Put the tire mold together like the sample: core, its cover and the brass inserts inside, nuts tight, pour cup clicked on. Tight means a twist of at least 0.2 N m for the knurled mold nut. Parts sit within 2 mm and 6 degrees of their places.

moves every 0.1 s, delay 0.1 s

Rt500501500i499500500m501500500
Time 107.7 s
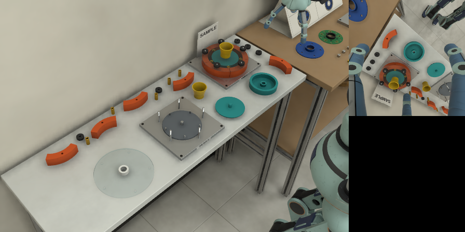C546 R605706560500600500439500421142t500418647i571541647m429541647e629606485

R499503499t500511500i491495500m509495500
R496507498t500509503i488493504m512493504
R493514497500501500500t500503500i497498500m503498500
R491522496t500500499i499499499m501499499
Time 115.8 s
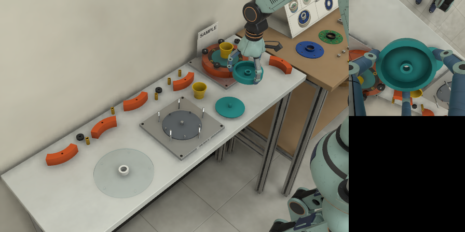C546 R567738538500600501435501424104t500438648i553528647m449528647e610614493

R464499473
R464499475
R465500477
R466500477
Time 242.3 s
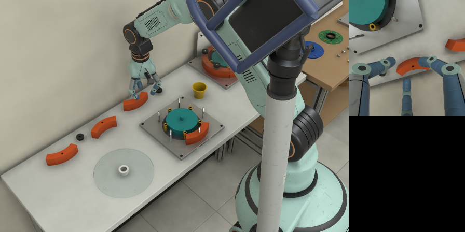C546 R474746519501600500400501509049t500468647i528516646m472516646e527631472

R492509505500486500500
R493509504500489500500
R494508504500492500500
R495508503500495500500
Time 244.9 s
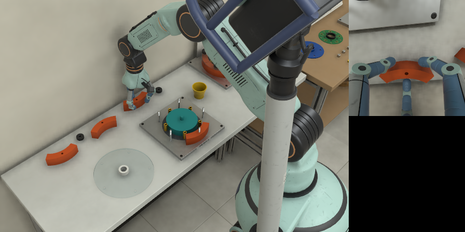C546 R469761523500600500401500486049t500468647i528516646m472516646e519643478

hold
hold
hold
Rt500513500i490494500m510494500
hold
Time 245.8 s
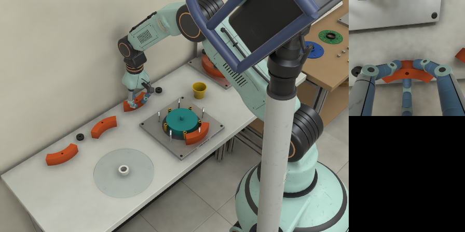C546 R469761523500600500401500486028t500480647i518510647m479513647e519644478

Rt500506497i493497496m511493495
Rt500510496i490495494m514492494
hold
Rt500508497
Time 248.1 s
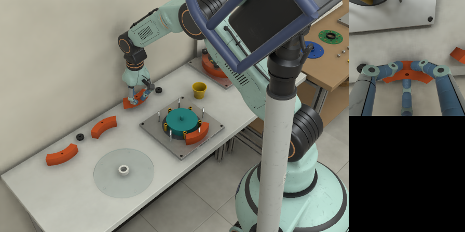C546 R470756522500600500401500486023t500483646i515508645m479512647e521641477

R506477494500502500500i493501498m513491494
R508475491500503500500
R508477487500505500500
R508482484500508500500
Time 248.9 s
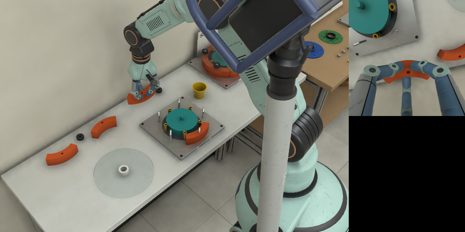C546 R477740510500600501400500507021t500485645i514508645m478512647e530626467

R512497477499518500500t500505498i494496496m513493494
R513499478500518500500
R514500479500518500500
R514500480500518500500i492500497m510494496
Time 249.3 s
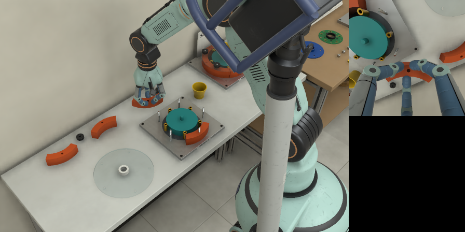C546 R482740500500600501406500534018t500486645i515505645m481511645e534620461

R514500481501518499500
R514500480501517499500i492502497m509493496
R514500480500517500500
R515499481500518500500
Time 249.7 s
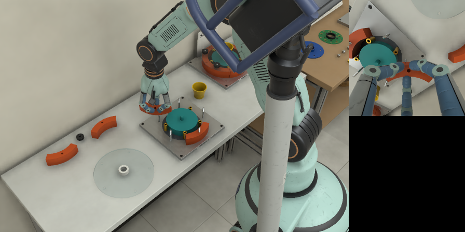C546 R488740492501600502418500558018t500486645i514505644m481511646e538616456

R515500481500518500500i492503498m510492496
R515500480500518499500
R513500482500516499500
R512501485500514500500
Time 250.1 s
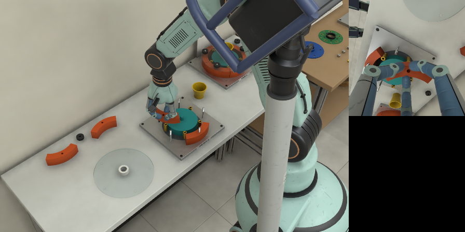C546 R494740483502600502437499577018t500486645i513506645m480510646e542613451

R510502488500511500500
R508503490500508500500
R504504494500505500500
R502504497500503500500
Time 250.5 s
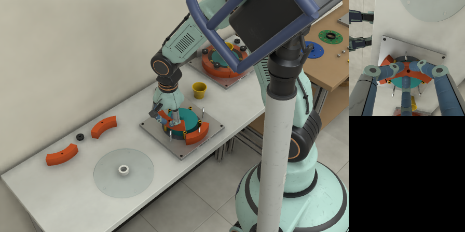C546 R498741479502600502448499586018t500486645i513506645m479510647e545611449

R501505499i493503498
R500504500
R500503501
R500503501
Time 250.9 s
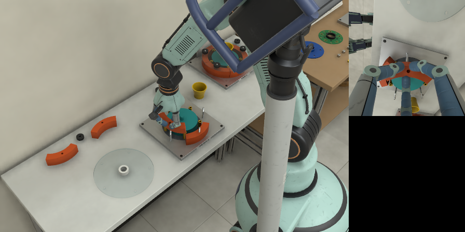C546 R499742478502600502451499587018t500486645i513506645m479510647e544611449

R500504500
R500504500
hold
Rt500504498i494504498m512492495
hold
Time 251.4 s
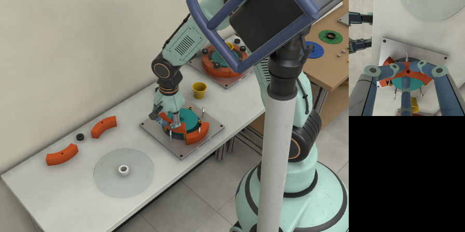C546 R499742478502600502451499587018t500486645i513507645m479510646e544611449

hold
hold
R501503501499500500500
R501503502498500501500
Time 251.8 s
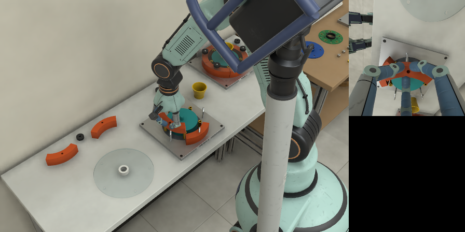C546 R499743478502600502451499587018t500486644i513507644m479510646e544611449

R501504502497500502500
R501503502496500503500
R502503502496500503500
R502504502496500503500
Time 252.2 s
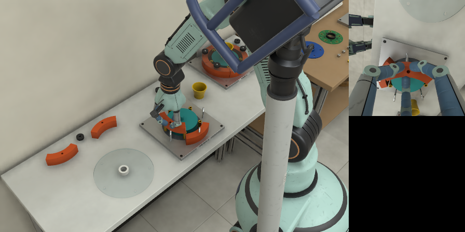C546 R499742478499600498451501587018t500486644i513507644m479510647e544611450

R502504502495500503500
R502503502495500503500
R502503501496500503500i495504499m513493494
R502503501496500502500
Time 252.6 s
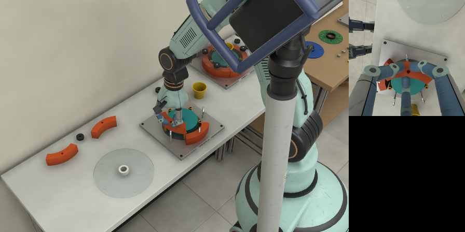C546 R500743479494599492451505587018t500486644i513507644m479510647e545611452

R501503501496500502500
R501503501
R501503501498500501500
hold
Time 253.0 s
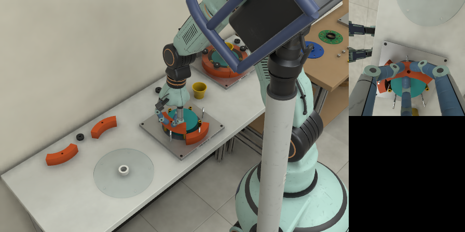C546 R500743480491599487451507587018t500487644i513507644m479511646e546612453

R500503500
hold
hold
R500500500
hold
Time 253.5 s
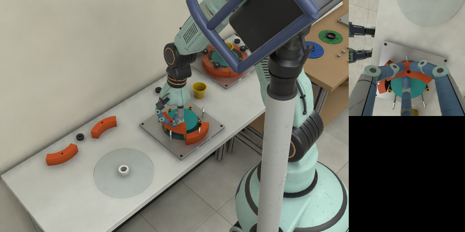C546 R500743480490599486451508587018t500487644i513507644m479511646e546612454

hold
hold
R500500500
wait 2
Rt499502499i495502499m513492494
Ri497502499m510494496
Rt500501500i499501500m503498499
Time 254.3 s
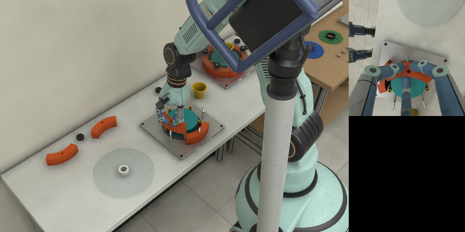C546 R500742480491599486451508587019t500487644i513508645m479511646e546612454

Rt500499500i501501500m499501500
Rt500497500i503502500m497502500
Rt500495500i504503500m496502500
hold
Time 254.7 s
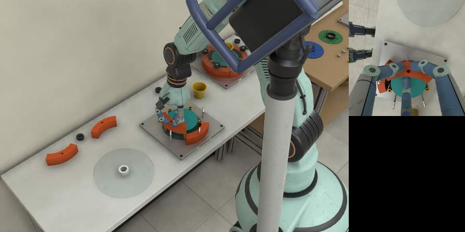C546 R500742480491599486451508587023t500485644i515508645m477512647e546612454

hold
Rt500497500i502501500
R500501500501500500500t500495501i503502501m503499500
R499504500505501498500t500495502i504502502
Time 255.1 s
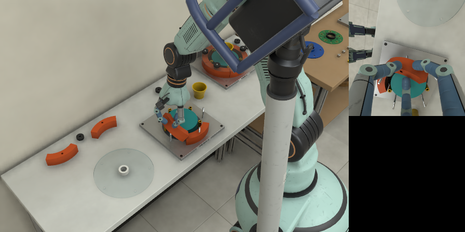C546 R500742480491599486451508587030t500480645i518511645m474513647e546612454

R498506499508502495500
R498506499509503495500i502501501m502500500
R498504499509503495500t500499500
R499503499507502496500
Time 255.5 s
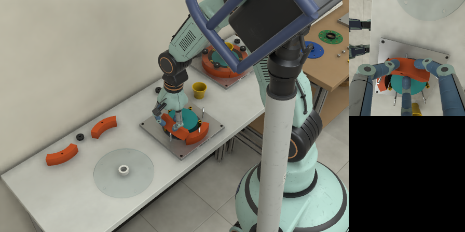C546 R500745480497600497454501589033t500476646i521512647m477513647e544612452

R499503499505501498500
hold
hold
R500501500500500500500i499499500
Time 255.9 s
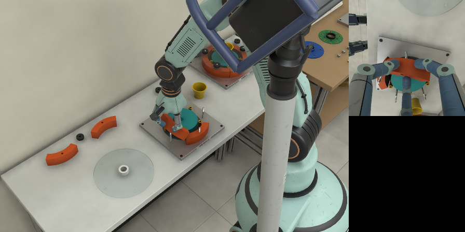C546 R500745480500600504455497589034t500475646i521512647m477513647e543612451

Rt500504500i496497500
Rt500509500
Rt500504500i496498500
Rt500504500i495498500
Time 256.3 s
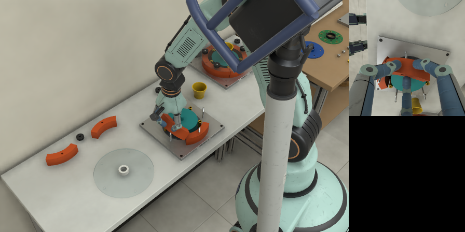C546 R500745480500600504455496589028t500481646i518510647m477513647e543612451

Rt500501500i499500500m502499500
Rt500504499i495497498m506496498
Rt500504498i494497496m508496497
hold
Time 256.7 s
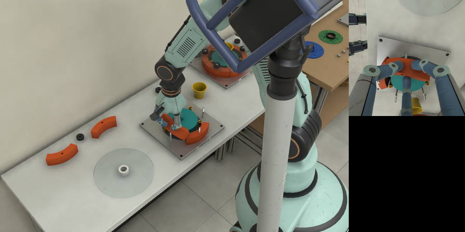C546 R500745480500600504455496589023t500484646i516508646m478512647e543612451

hold
hold
hold
Rt500501500i497499499m507496498
Rt500502499i496499498m508496497
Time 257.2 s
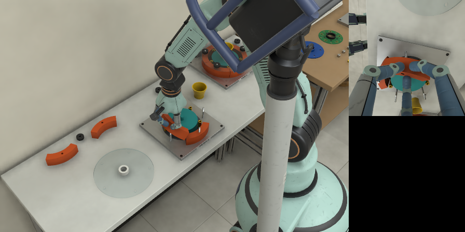C546 R500745480500600504455496589019t500486644i513506644m479512646e543612451

Rt500503499i495498498m509495497
Ri494498497m510494496
Rt500503498i493498497
Rt500504498i493498497m512493495
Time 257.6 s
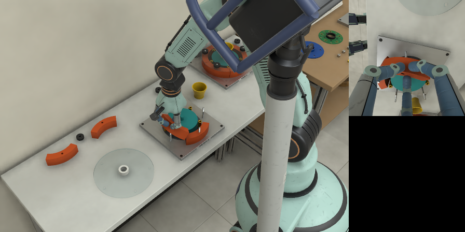C546 R500745480500600504455496589016t500488644i512504643m480512646e543612451

Rt500505498i492498497m513492494
Rt500505498
Ri492499497
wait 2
R500502499500500499500t500503498i494500498
R499502499501500497500t500502499i495501499m512493495
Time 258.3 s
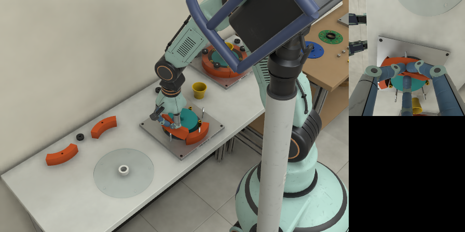C546 R500745480500600504455496589013t500489643i510502642m480512646e543612451

R498503499502500495500i496501499m511493495
R497503498503500493500t500501499i497502499m510494495
R497504498504500492500m510494496
R497504498505500492500i498502500m509494496
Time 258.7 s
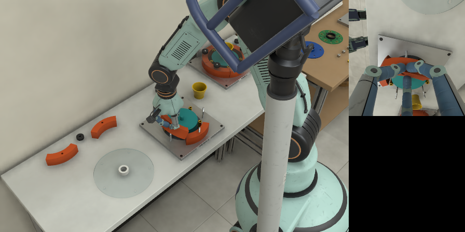C546 R499745480508599508455496589013t500489643i509502642m480513646e540613450

R498503498505500492500t500500501
R498503498504500492500
R497503499504500492500
R498503499504500493500i498503500
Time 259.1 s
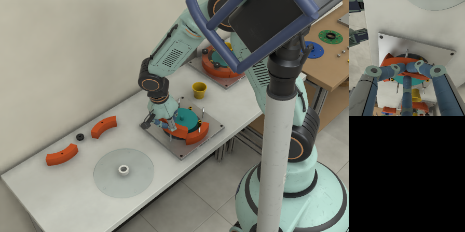C546 R498746479519597515455495589014t500489644i510502642m480513646e535615449

R499502499503500495500
R500502500502500496500i498503500
R500502500502500497500t500499500i499504501m507495497
R500501500501500498500i500504501m506496497
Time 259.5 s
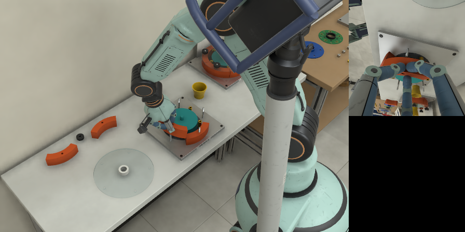C546 R497747479526595519455495589014t500488644i510502642m480512646e531618449

R501501500
Rt500501500i498503500m507495497
Rt500501500i498503500m506496497
R501500500501500499500t500502499i497502499m508495496
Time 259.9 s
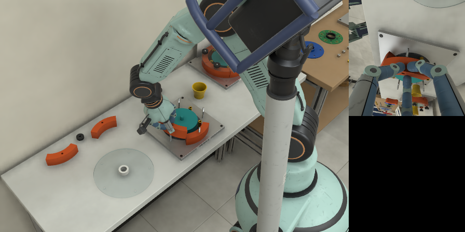C546 R497747479527594520455495589015t500487644i511503643m480512646e530618449

R500501500502500497500
R499503499503499496500
R499504499504499495500
R499503499505500494500t500499500i500503501m505496498
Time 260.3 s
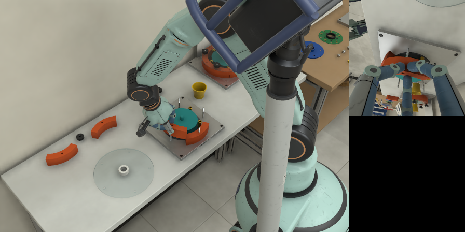C546 R497747478530593522454494589015t500488644i511503643m480512646e528620449

R499503499505500494500i499503501
R499504499504500495500t500501500i498502500m506495497
R499504499504499495500i497502500m507495497
R499503499504499496500t500501500i498502500m506496497
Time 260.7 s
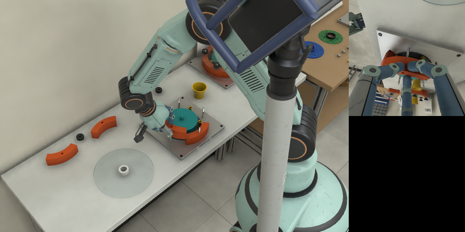C546 R497749478538588528453492588016t500486644i512503643m481512646e523623448

R499503499503500497500m505496498
R499502499502500497500t500500499i499503501m504497498
R499501500
hold
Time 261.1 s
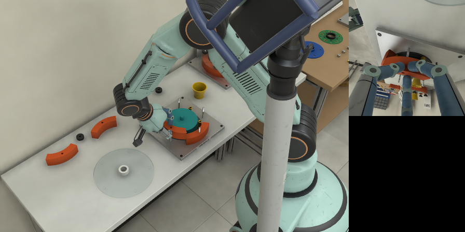C546 R496750478542584533452491587016t500487644i512504644m481512646e519626447

Rt500500501
hold
hold
R500500500499498500500
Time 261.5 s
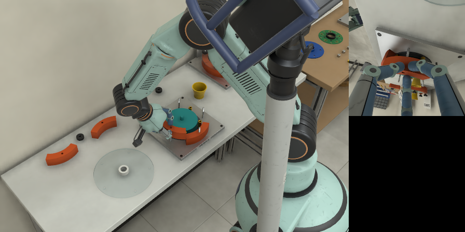C546 R496750478542584533452491587017t500486645i512504644m480511646e519626447

hold
R501501501499499500500
R501503501
R500505500t500501499i498501499
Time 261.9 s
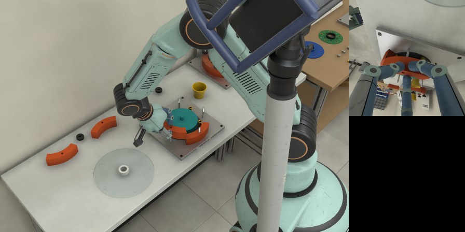C546 R496750478542585532450492586017t500486645i512505644m480512646e519625447

R500506500i497501499m506496497
R500498500
hold
Rm506497498
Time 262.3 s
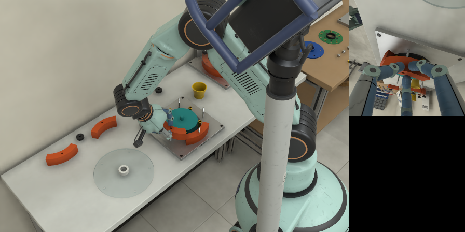C546 R496750478542585532450492586017t500486644i513505644m480511646e519626447

hold
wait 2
Ri498501500m505498498
R499501500499499498500
R499501500498499497500
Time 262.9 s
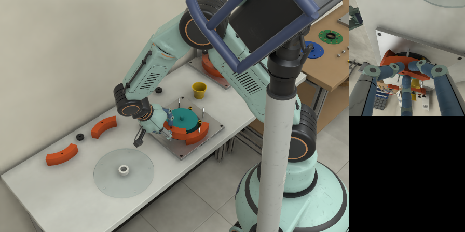C546 R496750478542585532450492586017t500486644i513505644m480511646e519626447

R499502500499499498500
R499502500i498501499
R500503500
R500503500
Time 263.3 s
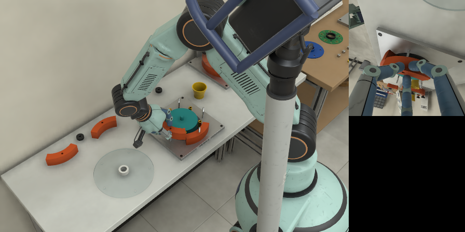C546 R496751478544584531449495586017t500486644i513505645m481511646e517627447

R500504500
R500505500
R501505500
R501505500
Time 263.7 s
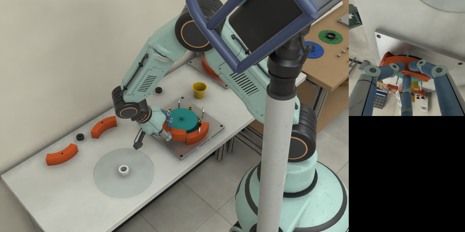C546 R496753478544584531449495586017t500486644i513505644m481511646e516628448

R500506500
R500506500
R500505500
R501505500
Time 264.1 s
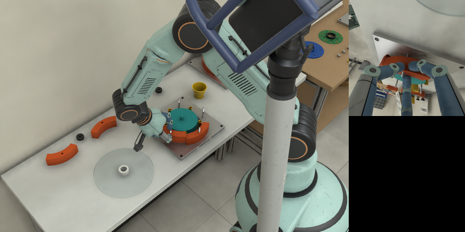C546 R496755478544584531449495586017t500486644i513505644m481511646e515629448

R501505499
R500504499
R499504500
R499504500
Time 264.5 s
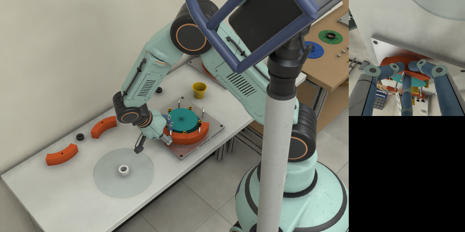C546 R496757477544584531449495586017t500487644i513505644m481511646e514631448

R500503500
R500502500
Ri497500499m507497497
Rt500501500i496500499m508496497
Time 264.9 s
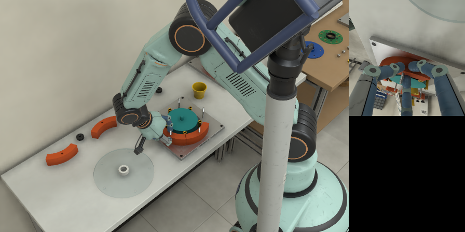C546 R496758477544584532449495586017t500487644i512505644m480511646e513631448

Rt500502499m508496496
hold
Rt500500499i498501499m507497497
Rt500492502i505505501m501500499
R500499500t500483503i513510503m495504501
R500497500t500482503i516511503m492505501
R500493500m492505501
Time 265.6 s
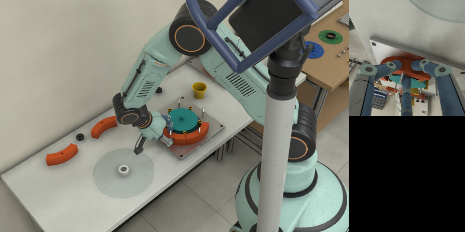C546 R496758477544584531449495586031t500476646i519511645m478513646e513631448

R499487501
R499482501m498501500
R500480500
R501481500
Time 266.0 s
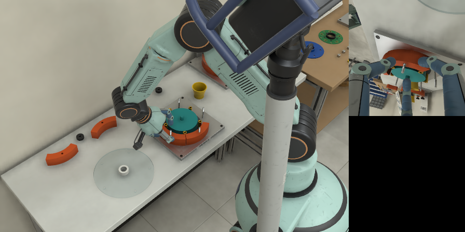C546 R496753478543584531449495586049t500468647i528516647m472516647e516628448

R500484500
R499489500
hold
R500499500
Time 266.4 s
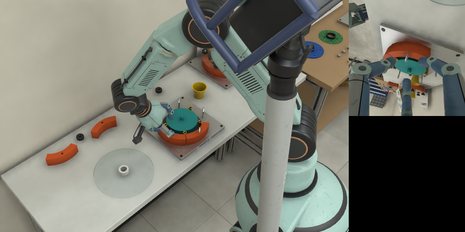C546 R496746478543584531449495586049t500468647i528516647m472516647e520624447

hold
hold
R497501499499499500500
R492501498499497500500
R486501497499494501500
